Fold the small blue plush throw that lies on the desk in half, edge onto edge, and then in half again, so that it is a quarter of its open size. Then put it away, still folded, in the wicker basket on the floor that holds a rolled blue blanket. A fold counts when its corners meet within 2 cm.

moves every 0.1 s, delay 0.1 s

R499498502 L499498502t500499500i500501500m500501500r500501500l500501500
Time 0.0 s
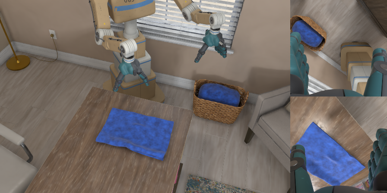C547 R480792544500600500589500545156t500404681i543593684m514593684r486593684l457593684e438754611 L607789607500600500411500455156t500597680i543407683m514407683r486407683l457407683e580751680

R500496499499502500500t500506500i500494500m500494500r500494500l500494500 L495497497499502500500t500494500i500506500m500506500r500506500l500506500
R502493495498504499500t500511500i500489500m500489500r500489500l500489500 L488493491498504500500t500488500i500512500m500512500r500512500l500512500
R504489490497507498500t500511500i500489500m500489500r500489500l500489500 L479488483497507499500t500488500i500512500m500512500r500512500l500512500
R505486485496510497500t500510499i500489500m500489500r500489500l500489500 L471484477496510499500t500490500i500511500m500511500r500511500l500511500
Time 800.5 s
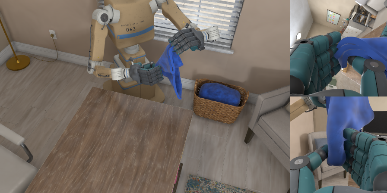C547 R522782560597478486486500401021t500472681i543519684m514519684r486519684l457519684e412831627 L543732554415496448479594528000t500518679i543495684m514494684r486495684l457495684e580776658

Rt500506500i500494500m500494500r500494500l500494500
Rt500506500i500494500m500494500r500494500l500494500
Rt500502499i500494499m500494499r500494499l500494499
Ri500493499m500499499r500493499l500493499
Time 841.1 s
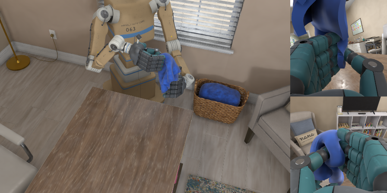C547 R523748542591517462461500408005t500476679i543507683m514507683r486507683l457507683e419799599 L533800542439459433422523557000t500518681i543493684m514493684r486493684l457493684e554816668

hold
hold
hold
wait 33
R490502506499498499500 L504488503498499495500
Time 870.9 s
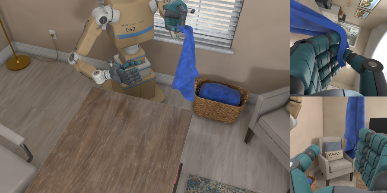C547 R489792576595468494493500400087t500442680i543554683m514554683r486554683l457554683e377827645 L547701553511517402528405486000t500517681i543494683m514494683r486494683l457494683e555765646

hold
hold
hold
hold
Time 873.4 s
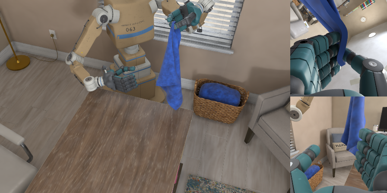C547 R482793560598482510510500401087t500442680i543554683m514554683r486554683l457554683e380815626 L539701558425508434553447434000t500517681i543494684m514494684r486494684l457494684e580757656

R497499490500497502500 L493499508504516507500
R497499490500497502500 L492498509504517507500
R497500490499497502500 L492499508504516506500
R497499491 L493498508503513505500
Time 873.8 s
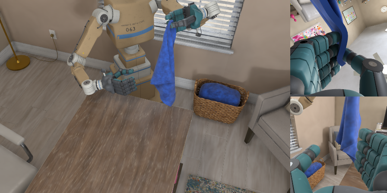C547 R480794555598484515515500401087t500442680i543554683m514554683r486554683l457554683e384813621 L536702561411503455539457419000t500517681i543494684m514494684r486494684l457494684e576748654

R498499494500498501500 L495499507502510504500
L497499506501505502500
hold
R500497502
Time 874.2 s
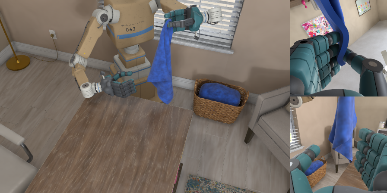C547 R479794552597485518518500402087t500442680i543554683m514554683r486554683l457554683e386812619 L534702562406500467531461413000t500517680i543494684m514494684r486494684l457494684e573743653

hold
hold
hold
hold
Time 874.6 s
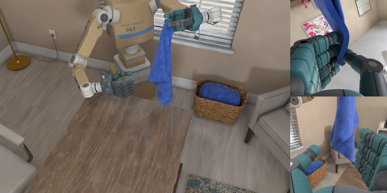C547 R479794552597485517518500402087t500442680i543554683m514554683r486554683l457554683e386812619 L534701562406500466531461413000t500517680i543494684m514494684r486494684l457494684e573743653

hold
hold
hold
hold
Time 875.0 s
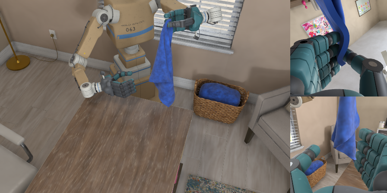C547 R479794552597485517518500402087t500442680i543554683m514554683r486554683l457554683e386812619 L534701562406500466531461413000t500517680i543494684m514494684r486494684l457494684e573743653

hold
hold
hold
L499499504500501500500
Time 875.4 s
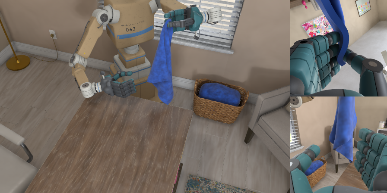C547 R479794552597485517518500402087t500442680i543554683m514554683r486554683l457554683e386812619 L534701562406500466531461413000t500517680i543494684m514494684r486494684l457494684e573743653

hold
L499498505
hold
hold
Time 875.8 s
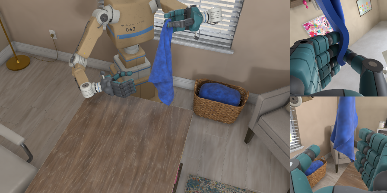C547 R479794552597485517518500402087t500442680i543554683m514554683r486554683l457554683e386812619 L534701562406500467530461413000t500517680i543494684m514494684r486494684l457494684e573741653

hold
hold
hold
hold
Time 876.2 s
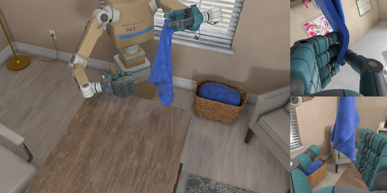C547 R479794552597485517518500402087t500442680i543554683m514554683r486554683l457554683e386812619 L534701562406500467530461413000t500517680i543494684m514494684r486494684l457494684e573741653

hold
hold
hold
hold
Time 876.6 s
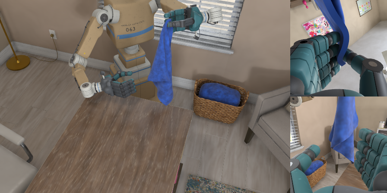C547 R479794552597485517518500402087t500442680i543554683m514554683r486554683l457554683e386812619 L534701562406500467530461413000t500517680i543494684m514494684r486494684l457494684e573741653

hold
hold
hold
hold
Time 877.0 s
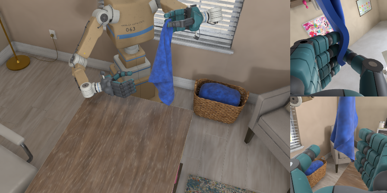C547 R479794552597485517518500402087t500442680i543554683m514554683r486554683l457554683e386812619 L534701562406500467530461413000t500517680i543494684m514494684r486494684l457494684e573741653

hold
hold
hold
hold
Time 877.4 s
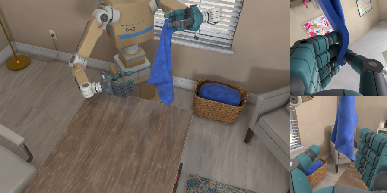C547 R479794552597485517518500402087t500442680i543554683m514554683r486554683l457554683e386812619 L534701562406500467530461413000t500517680i543494684m514494684r486494684l457494684e573741653

hold
hold
hold
hold
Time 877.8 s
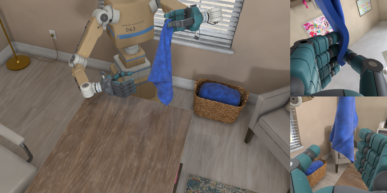C547 R479794552597485517518500402087t500442680i543554683m514554683r486554683l457554683e386812619 L534701562406500467530461413000t500517680i543494684m514494684r486494684l457494684e573741653

hold
hold
hold
hold
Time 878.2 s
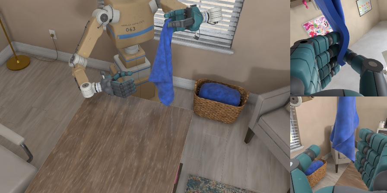C547 R479794552597485517518500402087t500442680i543554683m514554683r486554683l457554683e386812619 L534701562406500467530461413000t500517680i543494684m514494684r486494684l457494684e573741653

hold
hold
hold
hold
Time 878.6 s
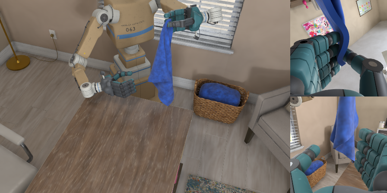C547 R479794552597485517518500402087t500442680i543554683m514554683r486554683l457554683e386812619 L534701562406500467530461413000t500517680i543494684m514494684r486494684l457494684e573741653

hold
hold
hold
R501498502 L500500503504497503500
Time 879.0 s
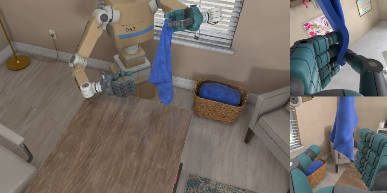C547 R479794552597485517518500402087t500442680i543554683m514554683r486554683l457554683e386812619 L534701562406500467530461413000t500517680i543494684m514494684r486494684l457494684e573741653

R501498503500501500500 L501500501509494506500
R502498504500502500500 L503500500512493509500
R502498504500503500500 L504498500513492511500
R502498504500502499500 L503499500514492511500
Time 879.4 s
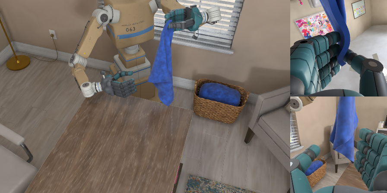C547 R480794553598485516516500401087t500442680i543554683m514554683r486554683l457554683e385813620 L535702561409497459541477412000t500517680i543494684m514494684r486494684l457494684e577753654

R502498504500502499500 L503499499514492511500
R502498504499502499500 L503499498515491511500
R501498504499502500500 L503499499515491511500
R501498504500502500500 L503498499514492511500
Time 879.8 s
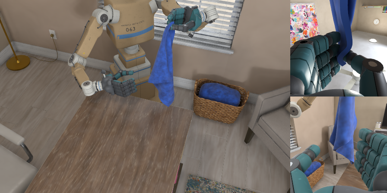C547 R481794554598484513513499401087t500442680i543554683m514554683r486554683l457554683e383814622 L536702559416494445554505416000t500517680i543494684m514494684r486494684l457494684e579762656

R502498504500502499500 L503498499514492511500
R503498503500502499500 L503498499514492511500
R502499504500502500500 L503499498515491511500
R502498504500502500500 L503499498515491511500
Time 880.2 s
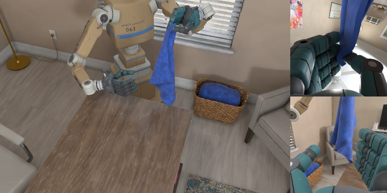C547 R482794555598484510510499400087t500442680i543554683m514554683r486554683l457554683e382815624 L537702557425495434561532428000t500516680i543494684m514494684r486494684l457494684e580766657

R502498504500502499500 L503497499514492511500
R502498504500502499500 L503497498514492511500
R502498504500502500500 L503498498515491511500
R502498503500502500500 L503498498515491511500
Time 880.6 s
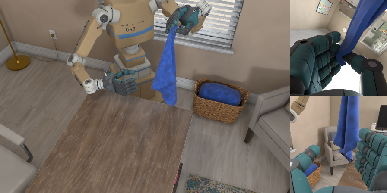C547 R482794556598483507507500400087t500442680i543554683m514554683r486554683l457554683e381816626 L539702555435500424562557446000t500516680i543494683m514494683r486494683l457495683e579767656

R502498504500502499500 L503497498514491511500
R502498504500502499500 L504497498513491511500
R502498504500502499500 L504498498511490512500
R502498503500503500500 L504498498509488513500
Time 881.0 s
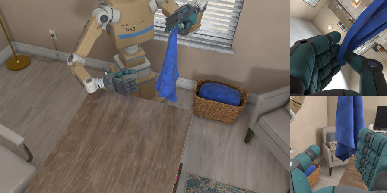C547 R483794557598482504504500400087t500442680i543554683m514554683r486554683l457554683e380817627 L540701553446507416557576469000t500516680i543495683m514495683r486495683l457495683e577765655

R502499503500503500500 L504498498507487514500
R502498503499503499500 L504498498506487514500
R502498503499503499500 L504499497506487514500
R502498503500502499500 L504498497506487514500
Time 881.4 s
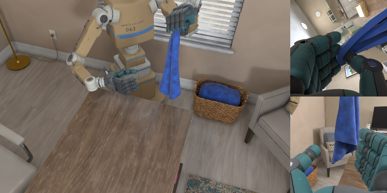C547 R484794557598481499499499400087t500442680i543554683m514554683r486554683l457554683e379818630 L542701551461507408543589489000t500516680i543495683m514495683r486495683l457495683e573768653

R502498503500502499500 L504498498506486514500
R502498503500503499500 L504498498506486514500
R502498504500503500500 L504498497506487514500
R503498503500503500500 L504497497506487514500
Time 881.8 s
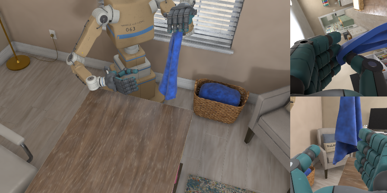C547 R485794558598480495495500400087t500442680i543554683m514554683r486554683l457554683e378819632 L544702549479510403524597505000t500516680i543495683m514495683r486495683l457495683e567767650

R503498503500503499500 L504497497506486514500
R502498503500502499500 L504498497506486513500
R502498503500502499500 L503498497506486513500
R503498503499503499500 L504497498504485513500
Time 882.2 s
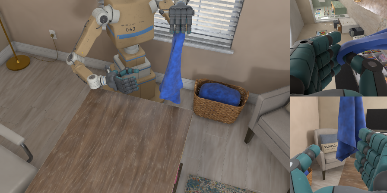C547 R486794558597479492491500400087t500442680i543554683m514554683r486554683l457554683e378820634 L546701546496517402501599517000t500516680i543495683m514495683r486495683l457495683e560762647

R503498504499504499500 L503497498503484512500
R503498504500504499500 L503498498502482510500
R503498504500504499500 L502498497501481508500
R503498503500504499500 L502498497501482508500
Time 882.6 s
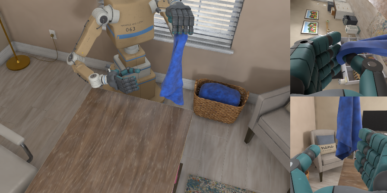C547 R487794559596477486486500401087t500442680i543554683m514554683r486554683l457554683e378822636 L548701544517522404479596519000t500516680i543495683m514495683r486495683l457495683e550758644

R504498504500503499500 L503498497501482508500
R504499504500503499500 L503497498500481508500
R503498504499504499500 L502497498500482508500
R503498504499503500500 L502497498500485507500
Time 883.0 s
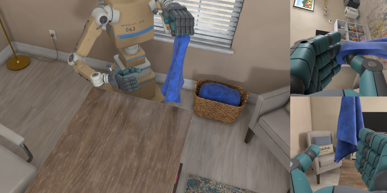C547 R489794560595476481480500402087t500442680i543554683m514554683r486554683l457554683e379825639 L550701542540527412462592512000t500516680i543495683m514495683r486495683l457495683e540750643

R503498503500502500500 L502498500500490504500
L502499501500495502500
hold
L501498503500500500500
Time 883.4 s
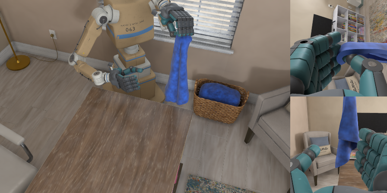C547 R490794560594475478478500403087t500442680i543554683m514554683r486554683l457554683e379826640 L550701541549530418456589507000t500516680i543495683m514495683r486495683l457495683e537745643

L500498503
hold
hold
hold
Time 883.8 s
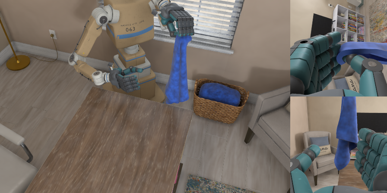C547 R489794560595475479478500402087t500442680i543554683m514554683r486554683l457554683e379826640 L550701541549530418456590507000t500516680i543495683m514495683r486495683l457495683e537745643

hold
hold
hold
hold
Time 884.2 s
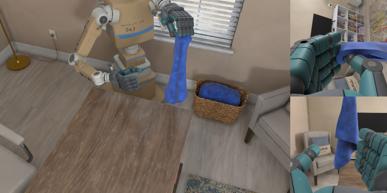C547 R489794560595475479478500402087t500442680i543554683m514554683r486554683l457554683e379826640 L550701541549530418456590507000t500516680i543495683m514495683r486495683l457495683e537745643

hold
hold
hold
hold
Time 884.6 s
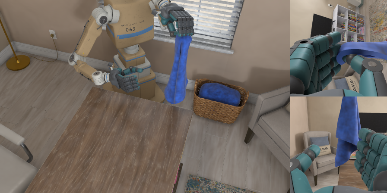C547 R490794560595475479478500402087t500442680i543554683m514554683r486554683l457554683e379826640 L550701541549530418456590507000t500516680i543495683m514495683r486495683l457495683e537745643

hold
hold
hold
hold
